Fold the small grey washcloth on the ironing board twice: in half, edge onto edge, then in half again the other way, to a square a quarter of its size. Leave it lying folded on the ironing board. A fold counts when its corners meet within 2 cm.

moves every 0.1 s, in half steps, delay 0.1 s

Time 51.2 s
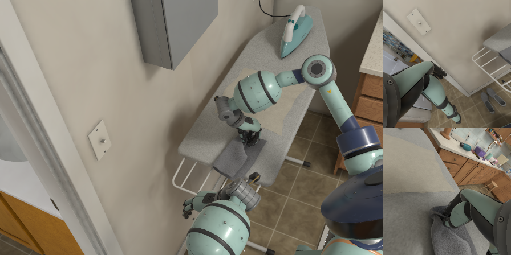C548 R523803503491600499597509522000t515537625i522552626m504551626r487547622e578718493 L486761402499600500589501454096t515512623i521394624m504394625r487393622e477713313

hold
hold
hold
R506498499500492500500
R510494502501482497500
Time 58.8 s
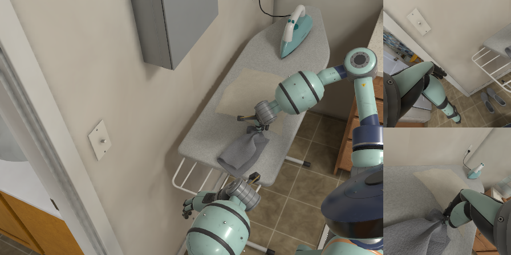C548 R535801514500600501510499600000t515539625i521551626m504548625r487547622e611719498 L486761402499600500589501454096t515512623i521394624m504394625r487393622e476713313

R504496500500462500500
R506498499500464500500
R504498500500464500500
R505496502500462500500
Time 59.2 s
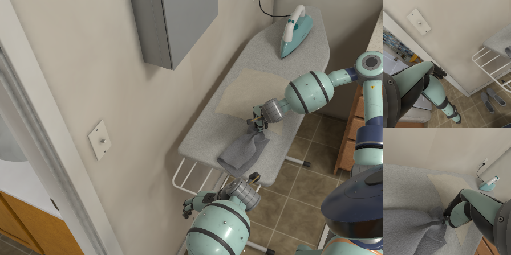C548 R535801514499600500482500598000t515539625i521551626m504548625r487547622e620724499 L486761402499600500589501454096t515512623i521394624m504394625r487393622e476713313

R505496502500462500500
R507496501500464500500e517530503
R509498500502464499500
R512498501502462499500
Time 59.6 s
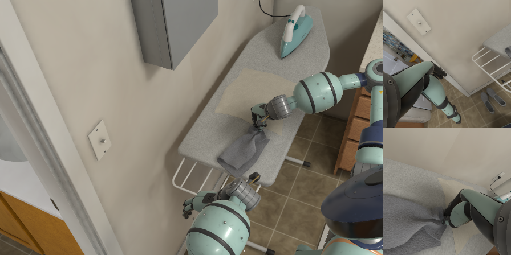C548 R534800514499600500455500589000t515539625i521551626m504548625r487547622e629733499 L486761402499600500589501454096t515512623i521394624m504394625r487393622e476713313

R512496503500464500500
R512496503499464498500e516542502
R513498501499466498500e507540501
R513500499500472500500e502520499
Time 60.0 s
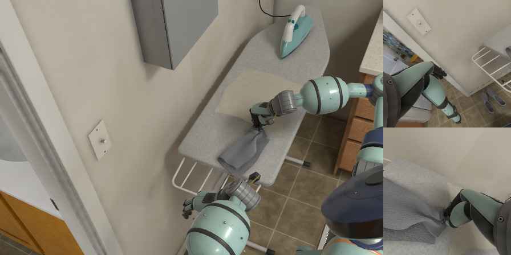C548 R534800514500600500433500574000t515539625i521551626m504548625r487547622e637749499 L486761402499600501589501454096t515512623i521394624m504394625r487393622e477713313

R513500499502480499500e496488502
R513498499502488499500
R513498499500492500500
R512498497
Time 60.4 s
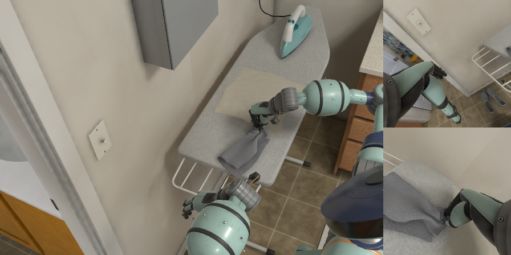C548 R534800514500600500424500565000t515539625i521551626m504548625r487547622e638759499 L486761402499600500589501454096t515512623i521394624m504394625r487393622e476713313

hold
hold
hold
R511498500500508500500
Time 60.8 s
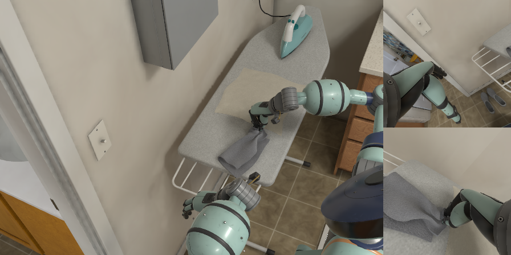C548 R534800514500600500423500564000t515539625i521551626m504548625r487547622e639760499 L486761402499600500589501454096t515512623i521394624m504394625r487393622e476713313

R512500501500518500500
R510500502500526500500
R505500502501532502500
R500500500501536502500
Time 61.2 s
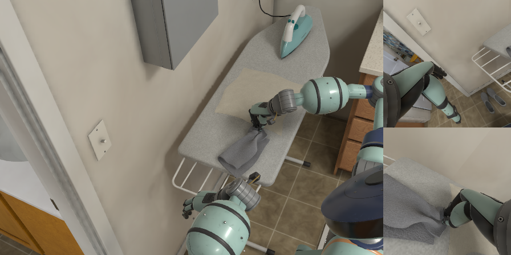C548 R534801515500600500431500572000t515539625i521551626m504548625r487547622e637751499 L486761402499600500589501454096t515512623i521394624m504394625r487393622e476713313

R497502499501536502500
R498502501501532502500
R498502501501528502500
R501498502500522500500
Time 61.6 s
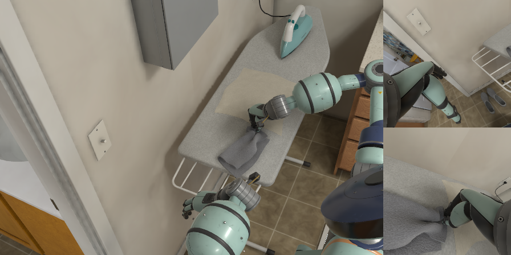C548 R532802515499600500453499588000t515539625i521551626m504548625r487547622e629734500 L486761402499600500589501454096t515512623i521394624m504394625r487393622e477713313

R504498500500514500500
hold
hold
hold
R501498493
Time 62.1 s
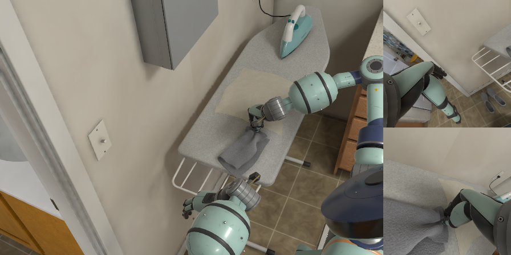C548 R532802515499600501461499592000t515539625i521551626m504548625r487547622e625730500 L486761402499600500589501454096t515512623i521394624m504394625r487393622e477713313

R495496485499498498500
R492496482497496499500
R493496484498496501500
R500498489500498500500
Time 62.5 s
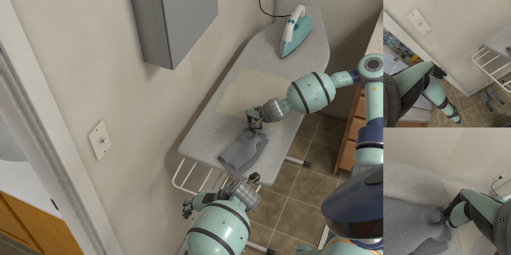C548 R530802512500600499459500591000t515539625i521551626m504548625r487547622e622728500 L486761402499600500589501454096t515512623i521394624m504394625r487393622e476713313

hold
R504498498
hold
R504498500t504533483m501492495
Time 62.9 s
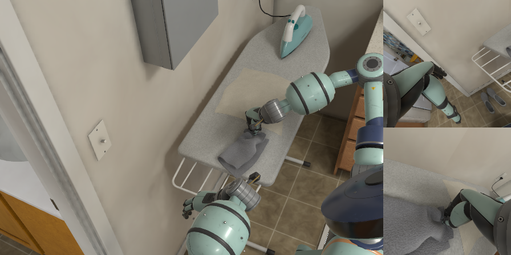C548 R529802511500600500459500591000t515539625i521551626m504548625r487547622e621727500 L486761402499600500589501454096t515512623i521394624m504394625r487393622e476713313

R506498504t503522490i499488495m501500498r500507501
R508498507t501498498i500508500m500515501r499516501
R510498509t500481500i500519500m501524501r499522501
R511498510t500478500i499522499m501522501r500521500
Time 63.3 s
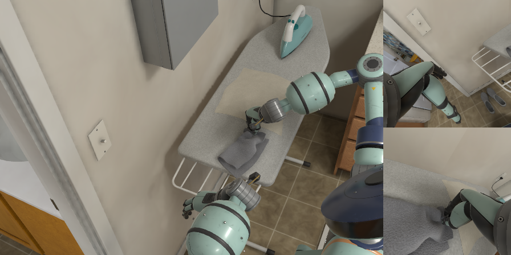C548 R530802512500600500459500591002t515539624i522555626m504556625r487557622e622727500 L486761402499600500589501454096t515512623i521394624m504394625r487393622e476713313

R513496514t500480501i499518499m501514500r501513499
R514494516t500492500i500508500m500505500r501507499
R517488519t500499500i500502500
R519484522
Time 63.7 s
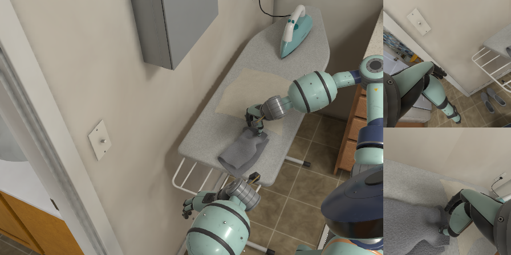C548 R531801515500600500459500591042t515518625i521575626m504574625r487574622e624729500 L486761402499600500589501454096t515512623i521394624m504394625r487393622e476713313

R514480522500504500500i500499500
R510476517500508500500
R503468516500518500500
R498464516500526500500
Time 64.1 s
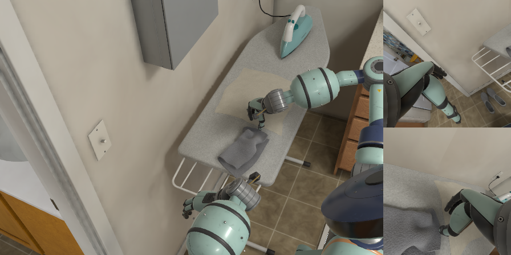C548 R533797519500600499462501593040t515519625i521574626m504574625r487575622e627731499 L487761402499600500589501454096t515512623i521394624m504394625r487393622e476713313

R497462517502530499500
R497462517502528499500
R499470513500522500500
R501478508501514502500
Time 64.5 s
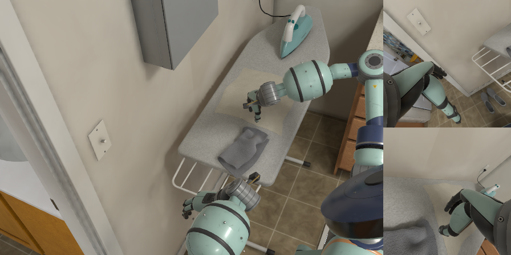C548 R531790523500600500482500598040t515519625i521574626m504574625r487575622e621722498 L486761402499600500589501454096t515512623i521394624m504394625r487393622e476713313

R503488503
R504494500500502500500
hold
hold
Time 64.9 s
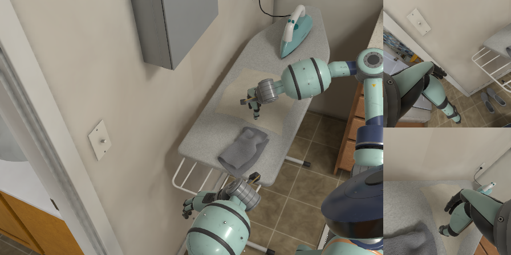C548 R531788524500600500487500599040t515519625i521574626m504574625r487575622e619720497 L486761402499600500589501454096t515512623i521394624m504394625r487393622e476713313

R494500476502504499500t500502500i500497500m500498500r500498500
R481502452502508499500t500506500i500494500m500494500r500494500
R470504432500508500500t500509500i500491500m500491500r500491500
R464504424500510500500t500511500i500490500m500489500r500490500
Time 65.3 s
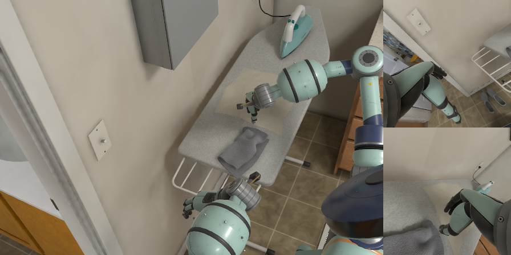C548 R528789518500600500490500600033t515522625i521570626m504571626r487571622e615717496 L487761402499600500589501454096t515512623i521394624m504394625r487393622e477713313

R464504420500512500500t500511500i500489500m500489500r500489500
R464504420500512500500t500510500i500494500m500494500r500494500
R465504421498512501500t500504500i500494500m500495500r500494500
R467506427498512501500t500501499i500497499m500498499e409504488
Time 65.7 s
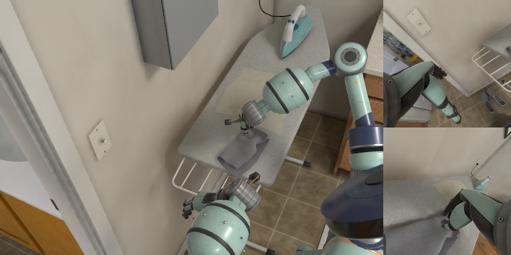C548 R520790501500600501499499600010t515535625i521559626m504560626r487560622e599709492 L486761402499600500589501454096t515512623i521394624m504394625r487393622e477713313

R474510442500508500500t500505498i500495498m500496499e426526500
R481516458500504500500t500502500i500499500m500499500e439532505
R487524471e448526501
R491530475t500499501
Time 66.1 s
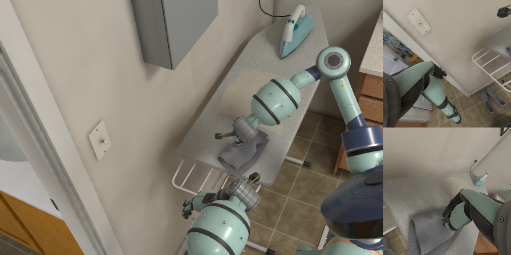C548 R514793490500600501504499600003t515538624i521556625m504557625r487557622e587710491 L486761402499600500589501454096t515512623i521394624m504394625r487393622e477713313

R494534481
R496530486
R499528494
R501524497
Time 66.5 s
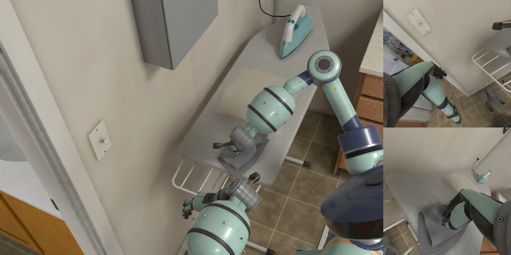C548 R512800487500600501504499600005t515537624i521556626m504557625r487557622e581713491 L486761401499600500589501454096t515512623i521394624m504394625r487393622e477713313

R500516491
R501508482
R498502477
R498500475
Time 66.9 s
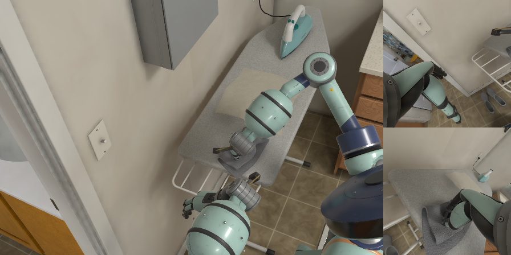C548 R512803485500600501504499600005t515537624i521557626m504557626r487557622e578714490 L486761402499600500589501454096t515512623i521394624m504394625r487393622e477713313

R496500476t500499500
R497500477i500500499
R498500477e472516497
R499500478m500499499e475522502
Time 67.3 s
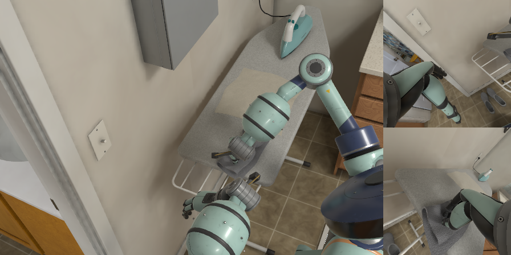C548 R510803480500600501504499600004t515538624i521557625m504557626r487557622e574713488 L486761402499600500589501454096t515512623i521394624m504394625r487393622e477713313

R501500487t500498500
hold
hold
Ri500501500r500499500
R502498499t500504499i500499500r500496500
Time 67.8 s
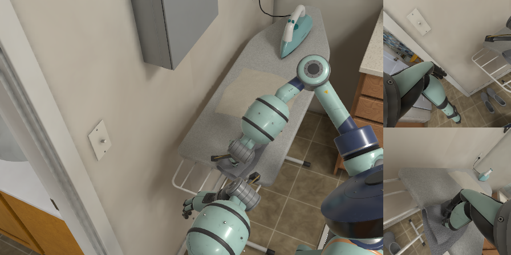C548 R510803478500600501504499600005t515537624i521557625m504557625r487557622e573715489 L486761402499600500589501454096t515512623i521394624m504394625r487393622e476713313

R502496499t501509498i500496499m500498500
R503494497t501512496i499494498m500497499
R507494492t501509497r500498500
R512496488t500503499i500497499r500498500
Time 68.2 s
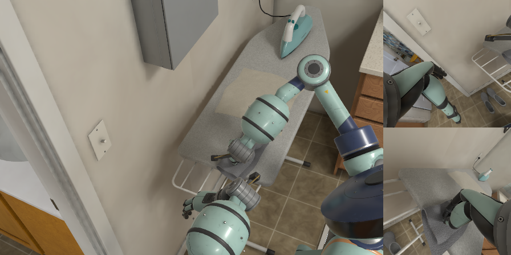C548 R510803478500600501504499600000t516544622i521555624m504555625r487554622e573714489 L486761402499600500589501454096t515512623i521394624m504394625r487393622e476713313

R514498487t500492502i501502501m500503501r500504500
R516498486
R515498485t500493502i500502501
R513498485t500497501
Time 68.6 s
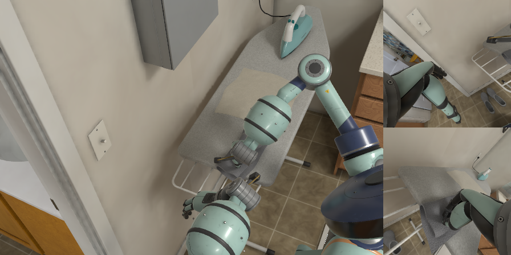C548 R513802475500600501504499600003t515538623i521556625m504557625r487556622e573714489 L486761402499600500589501454096t515512623i521394624m504394625r487393622e476713313

hold
hold
hold
hold
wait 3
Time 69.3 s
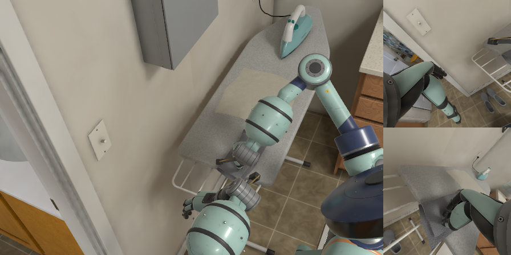C548 R514802473500600501504499600005t515537624i521557625m504557625r487557622e573713488 L486761402499600500589501454096t515512623i521394624m504394625r487393622e476713313

R501500497
hold
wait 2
R502480499
R501462502
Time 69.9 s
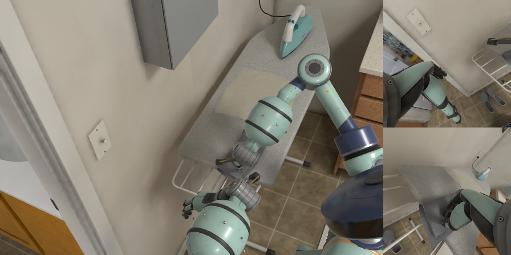C548 R514802473500600501504499600005t515537624i521557625m504557625r487557622e573713488 L486761402499600500589501454096t515512623i521394624m504394625r487393622e476713313

R492462517
R484474533
R475486546
R472496550e486524508
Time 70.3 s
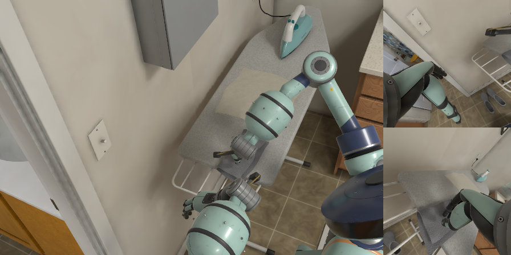C548 R512796477500600501504499600005t515537624i521557625m504557625r487557622e576711488 L487761401499600501589501454096t515512623i521394624m504394625r487393622e476713313

R480508538
R491518519
R500524504
R506526493
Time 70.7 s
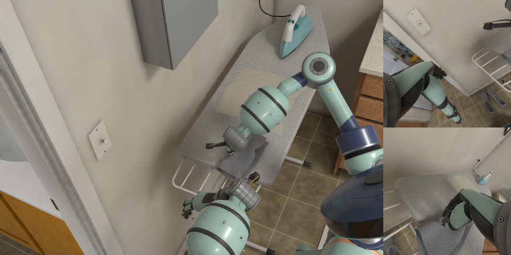C548 R507797485501600500504500600005t515537624i521557625m504557625r487557622e576714490 L486761402499600500589501454096t515512623i521394624m504394625r487393622e477713313

R509522485
R510516483
R511508480
R513502479
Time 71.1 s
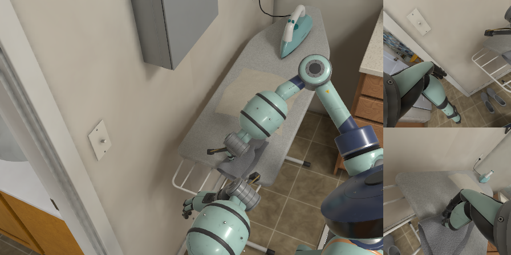C548 R508802483500600501504499600005t515537624i521557625m504557625r487557622e574715490 L486761402499600500589501454096t515512623i521394624m504394625r487393622e477713313

R512498477
R514498476
R512498477
R512498477
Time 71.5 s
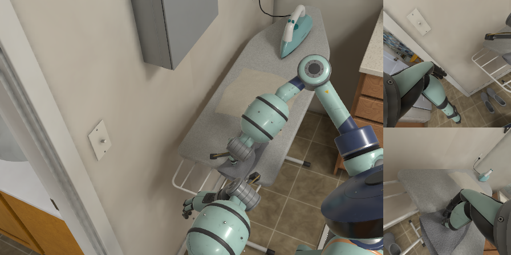C548 R510803479500600501504499600005t515537624i521557625m504557625r487557622e573715489 L486761402499600500589501454096t515512623i521394624m504394625r487393622e477713313

R512500477t500500501
R513500479
R510498487
R504498494
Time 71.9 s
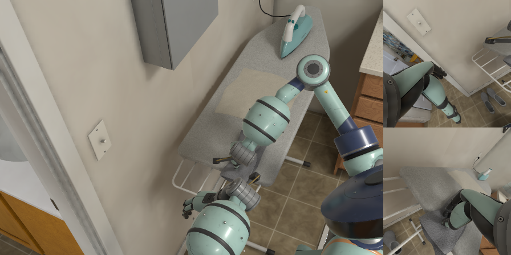C548 R512803474500600501504499600005t515537625i521557626m504557625r487557622e572714488 L486761402499600500589501454096t515512623i521394624m504394625r487393622e477713313

Rt500499500
hold
Rt500499499
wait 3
R504478500
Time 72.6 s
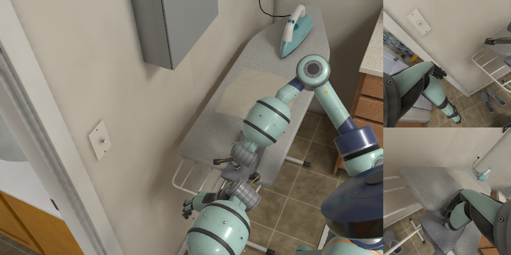C548 R512803474500600501504499600005t515537624i521557626m504557625r487557622e572714488 L486761402499600500589501454096t515512623i521394624m504394625r487393622e477713313

R503460503
R503454512500502500500
R504464524500506500500
R504476544498516501500e507514510
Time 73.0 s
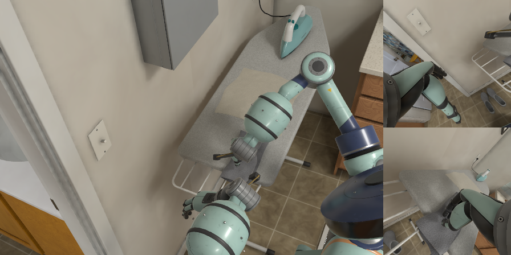C548 R512797475500600501505499600006t515536624i521557626m504557625r487557622e575711488 L486761402499600500589501454096t515512623i521394624m504394625r487393622e477713313

R502488563498526501500e499522512
R499496577500534500500e491524510
R499496586500536500500
R500496583500534500500
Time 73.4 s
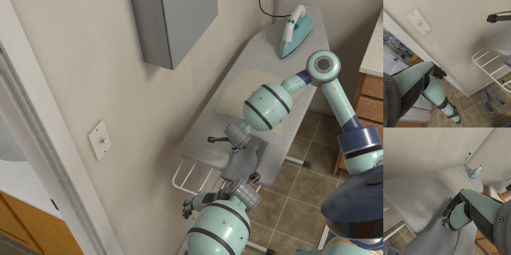C548 R512793488500600500522500598006t515536624i521557626m504557625r487557622e579713490 L486761402499600500589501454096t515512623i521394624m504394625r487393622e477713313

R501496576500532500500
R504498557501524502500
R507502541501516502500
R512512527
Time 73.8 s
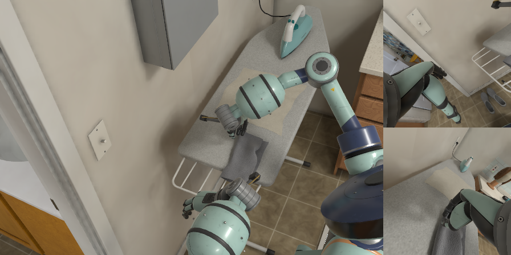C548 R511793503500600499543501590006t515536624i521557626m504557625r487557622e580715492 L486761402499600500589501454096t515512623i521394624m504394625r487393622e477713313

R519522522
R523524512502500499500
R523522503
R520518495
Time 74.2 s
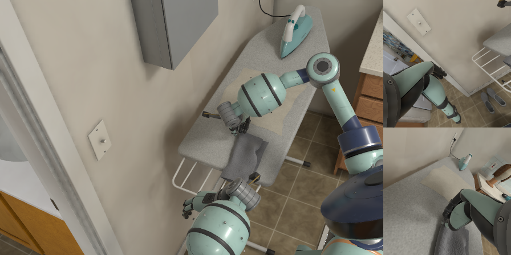C548 R514797508500600499546501589006t515536624i521557626m504557625r487557622e582718494 L486761402499600500589501454096t515512623i521394624m504394625r487393622e477713313

R520516491
R519514489
R521512488
R522508490
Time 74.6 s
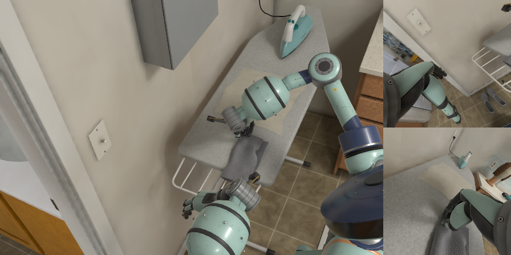C548 R518801507500600500546500589006t515536624i521557626m504557625r487557622e584719495 L486761402499600500589501454096t515512623i521394624m504394625r487393622e477713313

R522502490
R522500490
R521500488e494512505
hold
